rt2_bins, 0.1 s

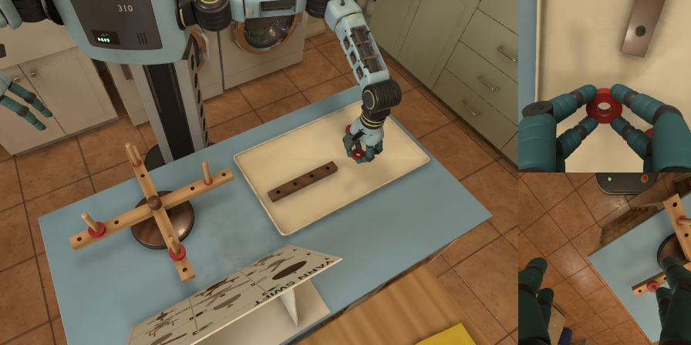R 411 -156 1106, 0 0 -100, 0 100 0, 112, tips 19 -66 131, 19 66 131, -19 66 131, -19 -66 131. L 277 651 869, 0 0 -100, -70 -72 0, 12, tips 20 13 130, 19 -15 130, -19 -14 131, -19 14 131. Base. Camera 903 401 1689, -55 -3 -83, -6 100 1

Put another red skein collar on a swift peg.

0 128 128 128 128 128 128 0 128 128 128 128 128 128 128 128 128 128 128 128 129 118 135 128 128 128 254 128 128 128 128 128 128 128 128 128 128 128 128 128 128 128
